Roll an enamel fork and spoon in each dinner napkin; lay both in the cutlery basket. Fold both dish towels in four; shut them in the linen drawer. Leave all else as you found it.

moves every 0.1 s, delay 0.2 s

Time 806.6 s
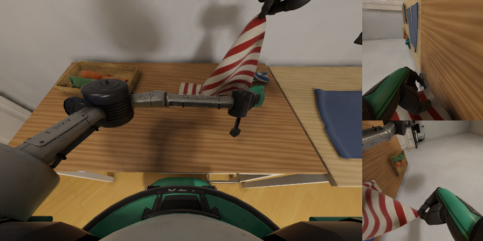C559 R553532346496570571405476518000t508543624i518545623m506544564r490543556l478542551e630534252 L569601341499561579400497501028t515483624i515424626m507457574r490460566l478461560e461560298 E500552

hold
Lt500497500i500504500
Lt500495500i500506500
Lt500495500
Lt500496500i500506500
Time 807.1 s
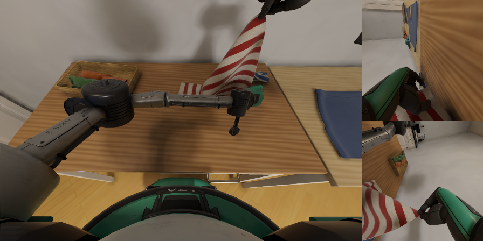C559 R553532346496570571405476518000t508543624i518545623m506544564r490543556l478542551e630534252 L569601342500561579400497502025t515482624i515425626m507457574r490460566l478461560e461560298 E500552

Lt500496500i500506500
Lt500496500i500506500
Lt500496500i500506500
Lt500496500i500506500
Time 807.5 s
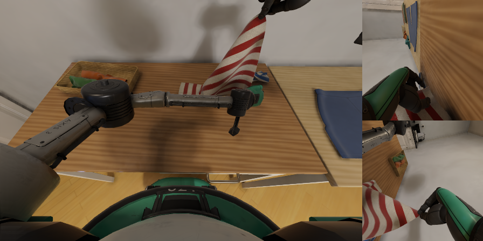C559 R553532346496570571405476518000t508543624i518545623m506544564r490543556l478542551e630534252 L569601342500561579400497501016t515476624i515433626m507457574r490460566l478461560e461560298 E500552

Lt500496500i501506500
Lt500496500i501506500
Lt500495500i501506500
Lt500495500i501506500
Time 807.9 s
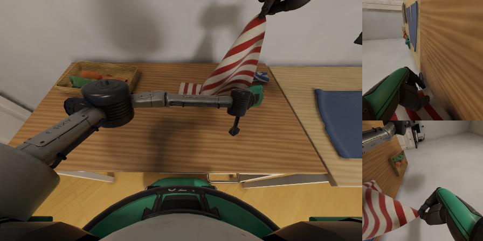C559 R553532346496570571405476518000t508543624i518545623m506544564r490543556l478542551e630534252 L569601342499561579400497501008t515472624i516440626m507457574r490460566l478461560e461560298 E500552

Lt500495500i501506500
Lt500495500i501506499
Lt500495500i501506498
Lt499495500i500505498
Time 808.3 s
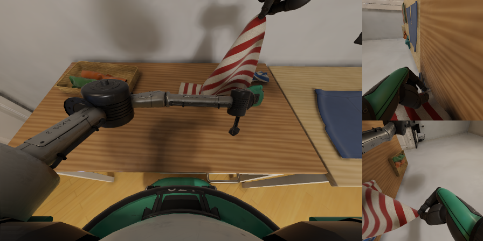C559 R553532346496570571405476518000t508543624i518545623m506544564r490543556l478542551e630534252 L569601342499561579400497501000t515466624i517447626m507457574r490460566l478461560e461560298 E500552

Lt500494500i500504499
Lt500493499i500503499
Lt501492499i501504499
Li500502499
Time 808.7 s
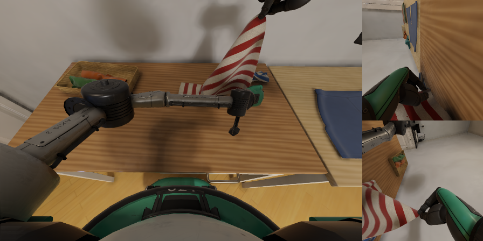C559 R553532346496570571405476518000t508543624i518545623m506544564r490543556l478542551e630534252 L569601342499561579400497501000t515463625i517448626m507457574r490460566l478461560e461560298 E500552

Lt501486496i501509497m500500499r500500499l501500499
Lt502480493i503516494m500500497r500500497l501500497
Lt503476491i504520492
Lm500500497r500500497
Lt502476491m500500497r500500497l501499497
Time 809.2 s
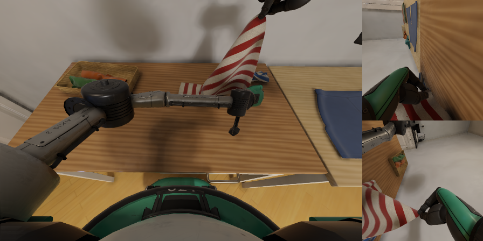C559 R553532346496570571405476518000t508543624i518545623m506544564r490543556l478542551e630534252 L569601342500561579400497501000t515463626i517449626m507457573r490460565l479461558e461560298 E500552

Lm500500497
Lm500500497r500500497
Lm500500497r500499497l500500498
Lm500500497l500500498
L499499498m500500497r500499498
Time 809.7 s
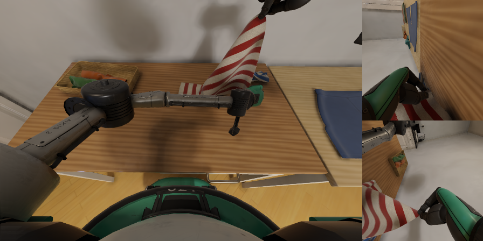C559 R553532346496570571405476518000t508543624i518545623m506544564r490543556l478542551e630534252 L569601342500561579400497501000t515463626i517449625m507457567r490460560l479460554e461560298 E500552

L494497490499500500500r499499498l500499499
R500500500500500499500 L488494482m500499498l500499499
R500499500500499499500 L485493478499500500500
R500499500500499499500 L484493478499500500500m500499499r500499499l500499499
